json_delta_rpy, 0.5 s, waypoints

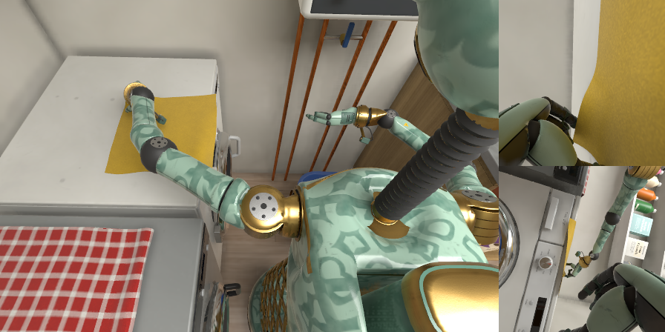R 469 9 859, 64 64 -42, -52 77 38, 28, tips 13 11 104, 13 68 106, 5 37 62. L 499 581 869, 13 67 -74, -99 4 -14, 30, tips 13 -10 105, 13 -69 105, 5 -36 59. Camera -115 217 1439, 56 -1 -83, 1 -100 2

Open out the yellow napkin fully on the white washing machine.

{"right": {"position": {"x": 0.0, "y": -0.1, "z": -0.1}, "grip": 0.36, "thumb": {"thumb_x": 0.0, "thumb_y": -0.5, "thumb_z": -0.2}, "index": {"index_x": -0.1, "index_y": 0.6, "index_z": -0.3}, "middle": {"middle_x": 0.0, "middle_y": 0.0, "middle_z": 0.1}}, "left": {"position": {"x": -1.1, "y": -1.2, "z": 12.1}, "grip": 0.39, "thumb": {"thumb_x": -0.6, "thumb_y": 1.2, "thumb_z": -0.1}, "index": {"index_x": 0.0, "index_y": -0.6, "index_z": 0.2}, "middle": {"middle_x": 0.0, "middle_y": -0.4, "middle_z": 2.8}}}
